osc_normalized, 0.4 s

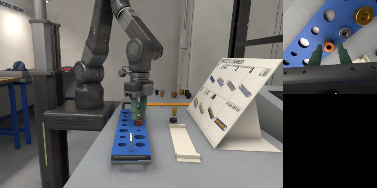R 340 -314 59, 0 0 -100, 55 83 0, 37. Base. Camera 380 -954 264, -5 98 -20, 100 6 2

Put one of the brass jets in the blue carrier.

[0.260, 0.337, 0.213, 0.000, 0.000, 0.000, 0.33, 0.000, 0.000, 0.000]
